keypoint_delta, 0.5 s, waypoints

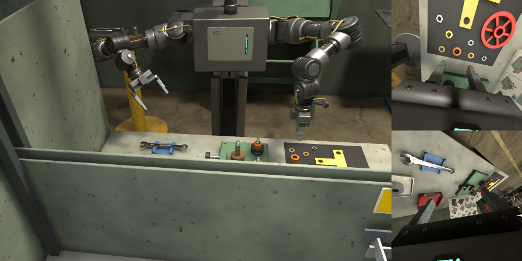R -211 788 1286, 56 75 -34, 76 -30 58, 110. L 387 868 1116, 0 100 0, -14 0 -99, 50. Camera 1019, -2 60 80, 100 4 0

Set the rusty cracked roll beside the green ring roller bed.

R671510397586514587511435603 L500500500501500499501500499
